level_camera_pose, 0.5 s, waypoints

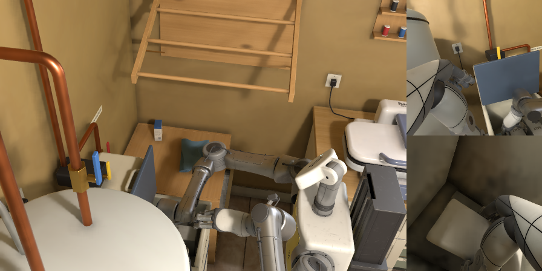R -82 1480 1068, 7 94 32, -21 33 -92, 84, tips 12 9 133, 25 106 137, 7 112 136, -11 113 131. L 80 1041 870, -27 85 45, 95 31 -3, 104, tips 9 10 133, 25 -112 135, 6 -113 135, -11 -113 131. Camera 1595, 2 63 78, 100 -4 0
R480870517507594532479533408084t500500500i500500500m500500500r500500500 L520760468473585545595531497104t500500500i500500500m500500500r500500500

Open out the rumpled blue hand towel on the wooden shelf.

R481847519508594533479534408104t497479499i500505499m500501500r500502500 L520760467
